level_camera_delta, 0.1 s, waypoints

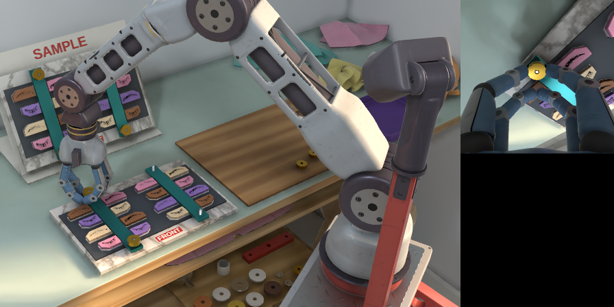R -257 1006 1215, 0 100 -7, 99 -1 -14, 21, tips 18 -19 147, 18 19 147, -18 6 143, -18 -8 143. Base. Camera 1051, 3 59 81, 100 -5 0

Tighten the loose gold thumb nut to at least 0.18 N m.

R503500500500480500501t500499500i500500500m500500500r500500500 B500500500
